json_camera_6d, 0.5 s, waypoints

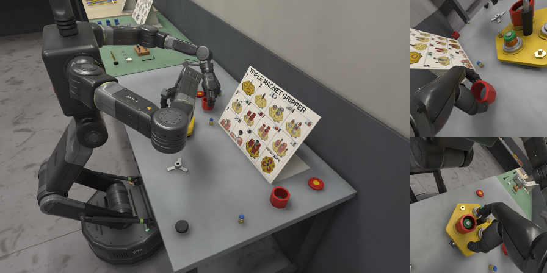R -137 -100 1112, 1 76 65, -70 -46 54, 68, tips 15 5 124, 24 88 125, 6 88 126, -10 41 62, -21 39 56. L 15 -179 1323, 0 76 65, -30 -62 73, 53, tips 15 -12 124, 24 -80 125, 6 -80 125, -10 -40 61, -21 -40 55. Base. Camera 1597, 0 -76 -65
{"right": {"position": [-0.137, -0.100, 1.112], "rotation": [-0.710, 0.461, -0.532, -0.704, -0.459, 0.542], "gripper": 0.068, "thumb": [0.015, 0.005, 0.124], "index": [0.024, 0.088, 0.125], "middle": [0.006, 0.088, 0.126], "ring": [-0.010, 0.041, 0.062], "little": [-0.021, 0.039, 0.056]}, "left": {"position": [0.015, -0.179, 1.323], "rotation": [-0.955, 0.193, -0.226, -0.297, -0.617, 0.729], "gripper": 0.053, "thumb": [0.015, -0.012, 0.124], "index": [0.024, -0.080, 0.125], "middle": [0.006, -0.080, 0.125], "ring": [-0.010, -0.040, 0.061], "little": [-0.021, -0.040, 0.055]}, "base": [0.000, 0.000, 0.000]}

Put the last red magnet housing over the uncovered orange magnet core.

{"right": {"position": [-0.045, -0.069, 1.102], "rotation": [-0.774, 0.408, -0.484, -0.633, -0.498, 0.592], "gripper": 0.068, "thumb": [0.015, 0.005, 0.124], "index": [0.024, 0.088, 0.125], "middle": [0.006, 0.088, 0.126], "ring": [-0.010, 0.041, 0.065], "little": [-0.021, 0.039, 0.059]}, "left": {"position": [-0.039, -0.227, 1.309], "rotation": [-0.976, 0.144, -0.163, -0.217, -0.634, 0.742], "gripper": 0.038, "thumb": [0.016, -0.035, 0.121], "index": [0.023, -0.070, 0.124], "middle": [0.006, -0.067, 0.122], "ring": [-0.010, -0.041, 0.057], "little": [-0.021, -0.040, 0.052]}, "base": [0.000, 0.000, 0.000]}
